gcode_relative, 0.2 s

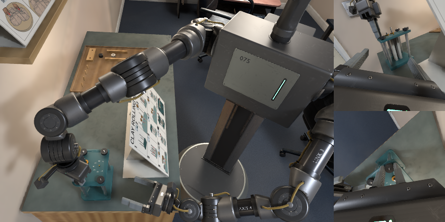R 691 -336 170, 0 0 -100, 17 -98 0, 24. L 601 -182 121, 29 -96 0, -83 -25 -50, 110. Base. Camera 808 41 920, -56 -31 -77, -56 83 7

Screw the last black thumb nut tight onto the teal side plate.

T1 G91 G1 X0.0 Y0.0 Z0.0 A0.0 B0.1 C-11.6 S0.3
